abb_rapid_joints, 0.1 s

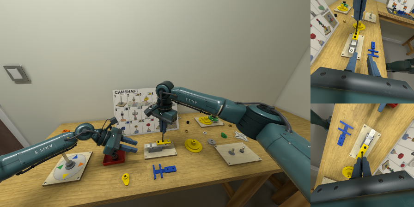R joints 89 16 -81 78 -92 98 -77, 512 -45 966, -1 0 -100, 66 75 0, 4. L joints 56 56 -66 108 -67 46 -52, 452 91 923, 11 -84 -53, -99 -14 0, 30. Torso joints 358. Base. Camera 121 -1 1315, 89 -1 -46, -1 -100 0
T_ROB_R: MoveAbsJ [89.3,16.2,-81.4,77.8,-92.1,98.2,-77.4], vmax, fine, tool0;
T_ROB_R: g_MoveTo 4.4;
T_ROB_L: MoveAbsJ [56.5,55.8,-66.3,107.5,-66.8,46.2,-51.7], vmax, fine, tool0;
T_ROB_L: g_MoveTo 29.7;
Set_torso [357.6];
Set_base [0.0,0.0,0.0];

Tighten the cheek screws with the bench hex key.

T_ROB_R: MoveAbsJ [89.3,16.3,-81.5,77.9,-92.1,98.1,-82.5], vmax, fine, tool0;
T_ROB_R: g_MoveTo 0.4;
Set_base [0.0,0.1,0.0];
